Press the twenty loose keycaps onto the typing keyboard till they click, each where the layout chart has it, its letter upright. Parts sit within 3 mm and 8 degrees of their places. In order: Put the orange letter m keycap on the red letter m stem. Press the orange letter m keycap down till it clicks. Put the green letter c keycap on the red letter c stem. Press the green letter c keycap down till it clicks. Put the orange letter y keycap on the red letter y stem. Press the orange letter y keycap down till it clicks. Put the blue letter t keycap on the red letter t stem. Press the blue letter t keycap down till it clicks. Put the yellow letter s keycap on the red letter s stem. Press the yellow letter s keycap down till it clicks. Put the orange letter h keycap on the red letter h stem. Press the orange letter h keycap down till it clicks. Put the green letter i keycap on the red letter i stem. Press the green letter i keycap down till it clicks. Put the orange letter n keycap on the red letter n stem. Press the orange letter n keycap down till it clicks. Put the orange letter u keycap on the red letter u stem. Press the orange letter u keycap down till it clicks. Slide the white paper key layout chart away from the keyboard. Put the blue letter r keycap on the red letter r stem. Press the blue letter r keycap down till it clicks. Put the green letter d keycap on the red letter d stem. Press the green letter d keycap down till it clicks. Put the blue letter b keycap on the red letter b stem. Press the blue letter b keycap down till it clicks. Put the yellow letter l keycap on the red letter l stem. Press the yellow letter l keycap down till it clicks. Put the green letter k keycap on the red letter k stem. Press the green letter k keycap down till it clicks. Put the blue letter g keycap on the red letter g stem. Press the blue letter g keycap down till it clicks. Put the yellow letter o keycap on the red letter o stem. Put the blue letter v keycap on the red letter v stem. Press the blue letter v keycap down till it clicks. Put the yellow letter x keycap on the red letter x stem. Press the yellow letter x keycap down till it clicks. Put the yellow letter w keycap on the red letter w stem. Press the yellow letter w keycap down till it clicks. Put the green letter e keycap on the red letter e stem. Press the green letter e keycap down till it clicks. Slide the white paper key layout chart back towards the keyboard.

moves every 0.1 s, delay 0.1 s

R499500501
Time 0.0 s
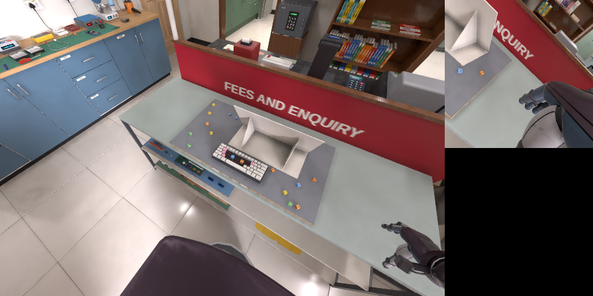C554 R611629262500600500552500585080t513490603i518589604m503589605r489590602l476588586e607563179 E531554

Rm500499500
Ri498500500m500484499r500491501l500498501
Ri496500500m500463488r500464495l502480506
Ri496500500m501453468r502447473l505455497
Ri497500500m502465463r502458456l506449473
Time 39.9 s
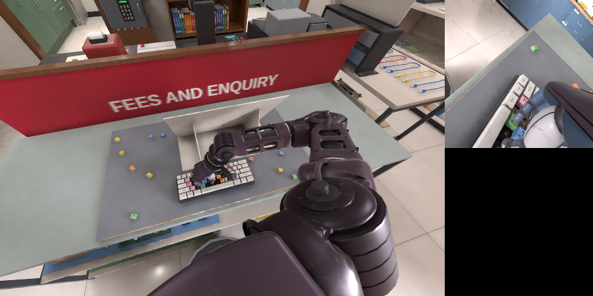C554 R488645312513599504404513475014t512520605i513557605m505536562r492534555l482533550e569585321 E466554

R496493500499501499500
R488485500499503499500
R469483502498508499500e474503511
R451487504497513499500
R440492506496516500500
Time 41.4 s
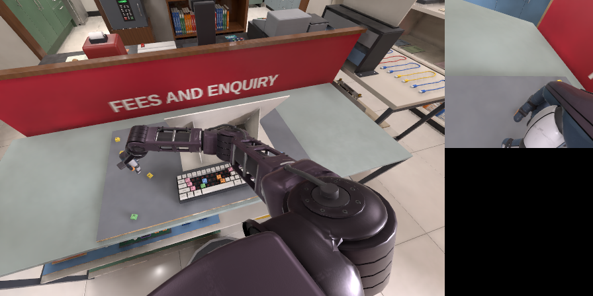C554 R417642327494597477415507552014t512520605i513558606m505536562r492534555l482533550e508597319 E466554

R480515525501510507500
R487514517501506505500
R493511509502503503500
R497506503
hold
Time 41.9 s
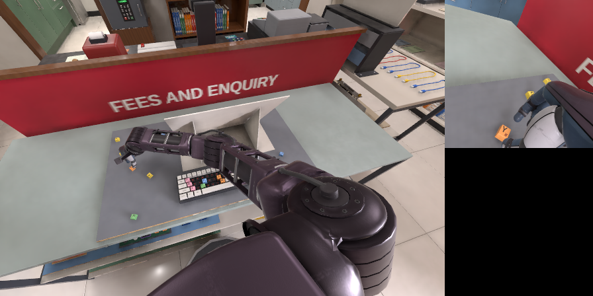C554 R410648335485597479421500561014t512520605i513558606m505536562r492534555l482533550e501598315 E466554

R501501499500501500500
hold
hold
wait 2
R497506499
R495513498
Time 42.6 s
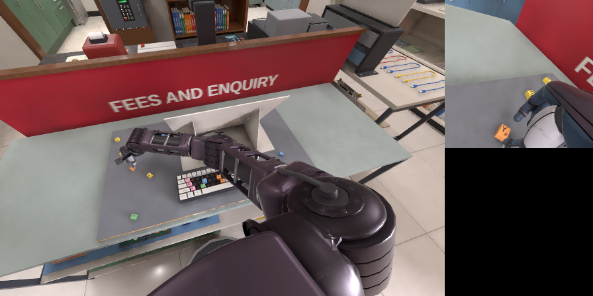C554 R410648335484597479421500561014t512520605i513558606m505536562r492534555l482533550e501598314 E466554

R494514497501499500500
R496512498
R497506499
R499502500
hold
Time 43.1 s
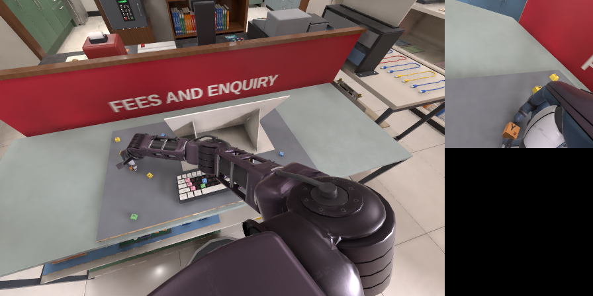C554 R408654335485597480420500561014t512520605i513558606m505536562r492534555l482533550e497599311 E466554

hold
Rt500505500i500493500
hold
Rt500505500i500493500
Rt500505500i500493500
Rt500505500i500496500
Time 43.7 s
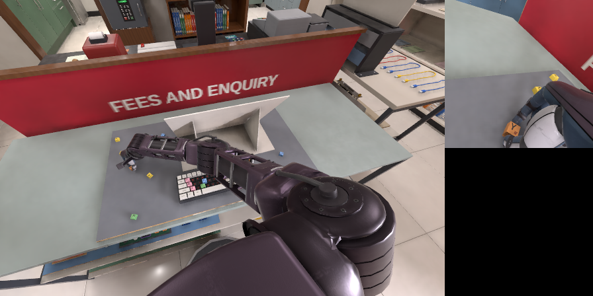C554 R408654335485597480421500561006t512525605i513552606m505536562r492534555l482533550e497599311 E466554

Rt500504499i501494498
Rt501507497i502490496m500500498r500500498l500500498
Rm501500497
R500498499t501511497i501490497r500500497
R502492500t501511498m500500497l501500498
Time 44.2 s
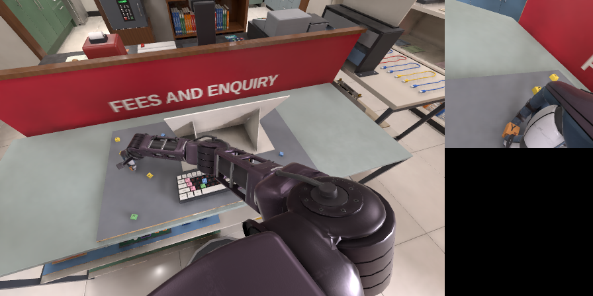C554 R408654335485597480421500561005t512525604i514549605m505536560r492534554l482533548e497599311 E466554

R504484501m500500497r500500498
R510478499
R516475496i502490497m500500497r500500498l500500498
R523478493
R527483489e531501514
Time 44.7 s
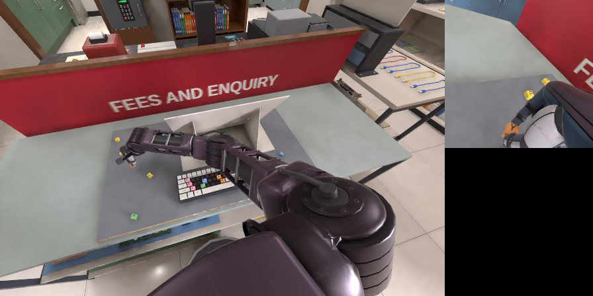C554 R414644334484597480421500561005t512526605i513550606m506537556r492533551l482533546e507599317 E466554

R530488486499501500500m500501499r500501498l500501499
R534491485499503499500
R539494486499506498500
R543497487498510498500
R549499490498514498500
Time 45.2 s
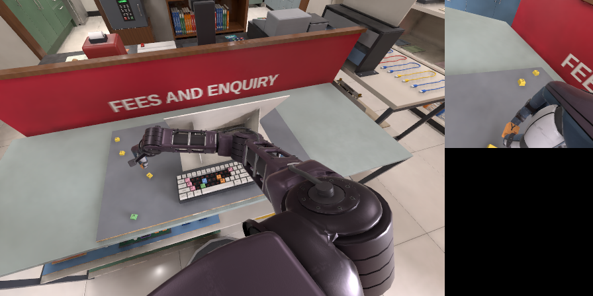C554 R432639328484597481425501566005t512526605i514550606m505538554r492534549l482534544e527602320 E466554

R555501493499517498500r499501499l500501499
R560502496499518499500
R563502498500518501500
R566502497501517501500e561492489
R565501495501516500500
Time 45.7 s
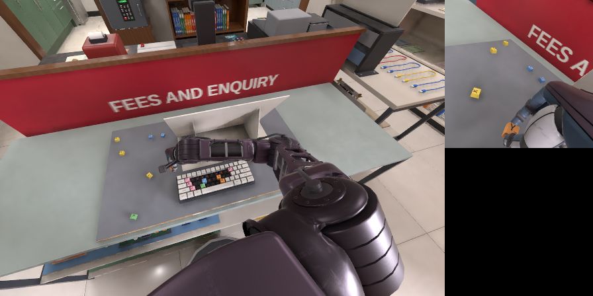C554 R463639326478597486450501586005t512526605i514550606m505538554r491535548l482535544e556603315 E466554

R563502494501516500500
R556504494501514500500
R541508495500510500500
R524510496500506500500
R510507498500503499500t502510497i501490497
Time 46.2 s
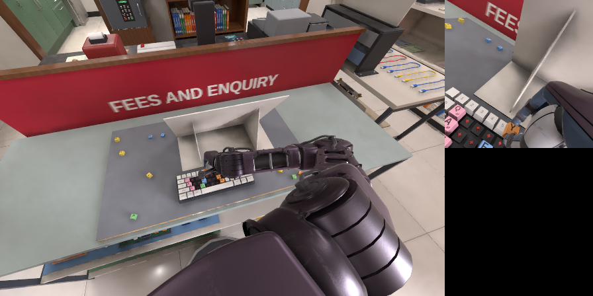C554 R491641324474596493472500596005t512526605i514550606m505538554r491535548l482535544e577595308 E466554

hold
hold
hold
R500505500500502500500
R500510500500503500500
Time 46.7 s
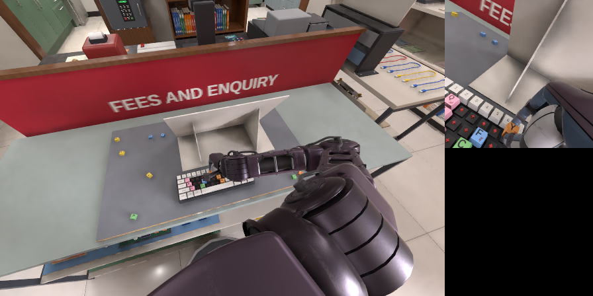C554 R493643323475597493474500596005t513526605i513550606m506538554r491535548l482535544e578596307 E466554

R500508500
hold
hold
R499500499t501507498i501492498
R499499500t500502499i500497499
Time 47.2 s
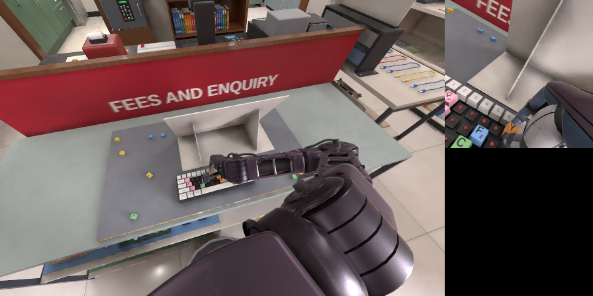C554 R493645324475597494476500597005t513526605i513550606m506538554r491535548l482535544e578597307 E466554

R499499500t500499500i500501500
R499498499t500497500i500503500
R500496496498500499500t500495500i500505500
R501494494495499499500t500493500i499510499m500500502r500499502l500500502
R501494491492498498500t500497500i500507499m500499506r500499505l500498504
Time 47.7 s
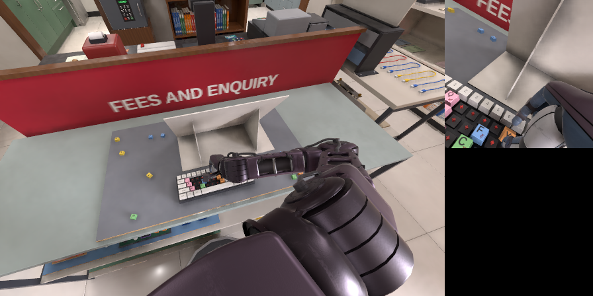C554 R493644322475596490475504597014t513520605i513555606m506538555r491535548l482535544e578596308 E466554

R502495490490497497500t500500499i500503499l500499503
R501497493t500502500m500501503
Rm500500502r500500502l500500501
R499499499499500500500l500500501
Rr500500502l500500501
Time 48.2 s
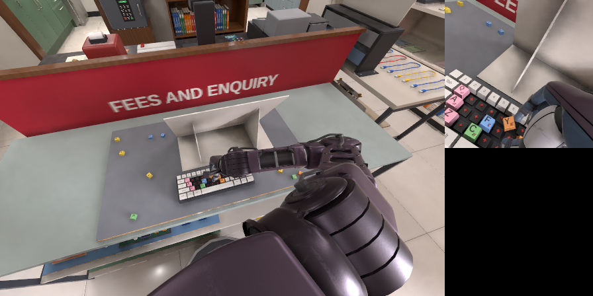C554 R494642319478596481473513595014t513521605i513559605m506537561r491534554l481534548e578594309 E466554

Rm500500501l501500501
hold
Rt499497500i499504501l501500501
Rt499487502i499514502
Rt500477500i500524500r500500501
Rt500474498i500524497m500500501l500499501
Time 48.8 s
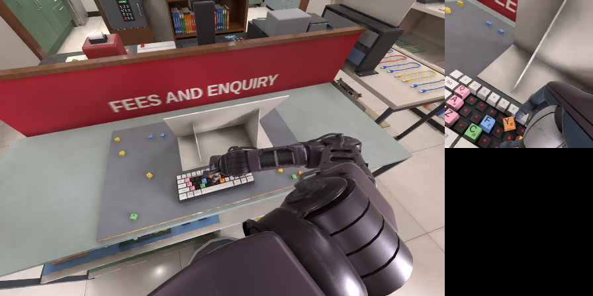C554 R494642319478596480473513595033t512509606i512573607m506537562r491534555l482534549e578594309 E466554

Rt501481497i501516497
hold
Rt500496499
hold
Rt500506501i500495502
R499497499500499500500t500511497i499489497
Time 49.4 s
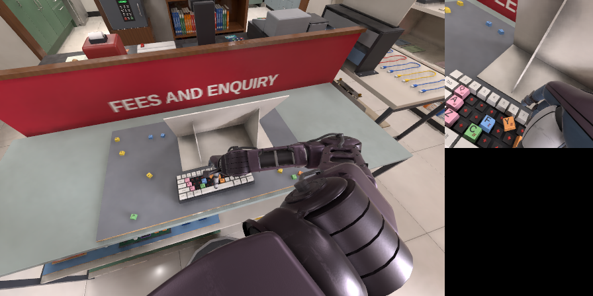C554 R494642319478596480473513595058t513491604i513588604m506537563r491534556l482533550e578594309 E466554

R499493499501497499500t500512494i500489495
R499492500502493497500t500512488i500488487
R498494501503488495500t500512489i500490489
R497497501506481493500t501512493i501490493
R496499500508475491500i500497499e495492509
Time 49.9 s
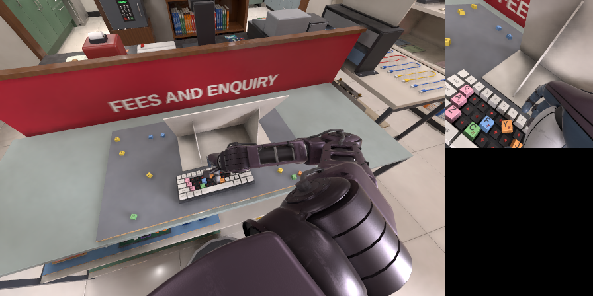C554 R493639320488598482457511589027t513512592i513567592m506537563r491534556l482533550e577591311 E466554

R495499500511473490500t500506499i501492498m500500499r500500499l500500499
R495500500513475490500t500503499i500495499m499500500l501500500
R496501499513479492500
R497501499513483493500i500499501l500500501
R497502499512488494500
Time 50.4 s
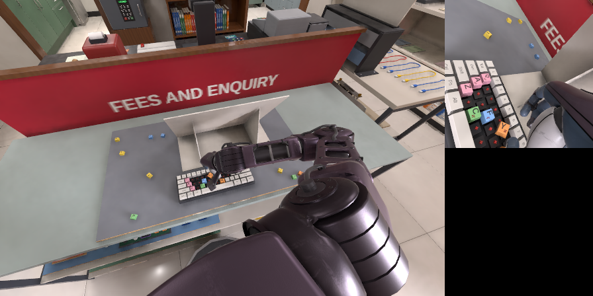C554 R492640320509600505424503565018t514518590i514561591m505537562r491534555l482533550e574591314 E466554

R497504499510492496500t500504499i501492498m501500499l500500499
R498505500507496498500t500501500i500500499m501500500l501500500
R499505500504499499500i500502500r500500501
R500503500t500498501
hold
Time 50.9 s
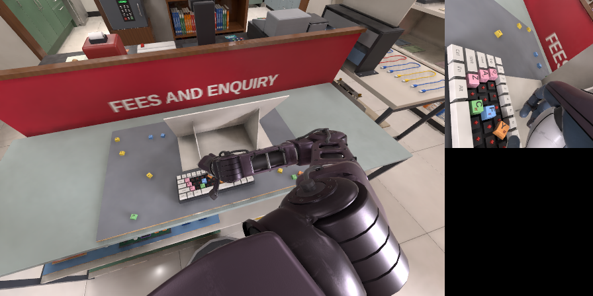C554 R492642321512598517420500559017t514519590i514560591m506537562r491534556l483533550e572594314 E466554

hold
hold
R498507502
R497513504500499499500
R498514504
R500512502
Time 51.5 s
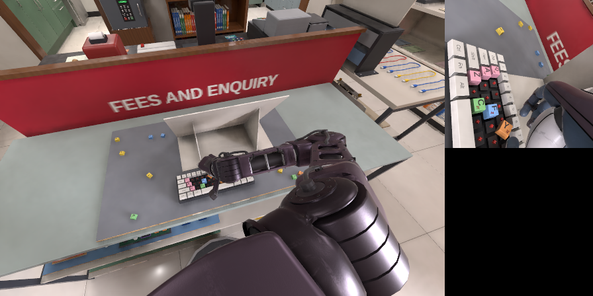C554 R491646322513598517419500559018t514518591i514561591m506537562r491534556l483533550e571595313 E466554

R501509501
R500506500
R500503500
hold
hold
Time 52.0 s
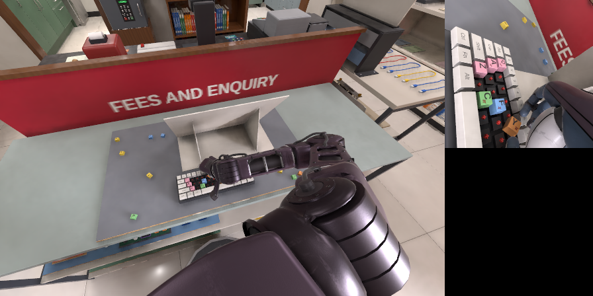C554 R492649323513598517419500559018t514518591i514561591m506537562r491534556l483533550e572596312 E466554

Rt501505500i500496501
hold
Ri500496501
Rt500502500i500495501
Ri501495500
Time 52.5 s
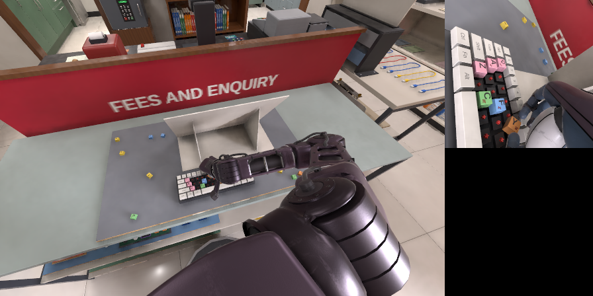C554 R492649323513598517419500559011t514523591i514556592m506537562r491534556l483533550e572596312 E466554

Rt500498500i501495500
Rt500496500i501495500
Ri501495500
Ri500495500
Ri500495500
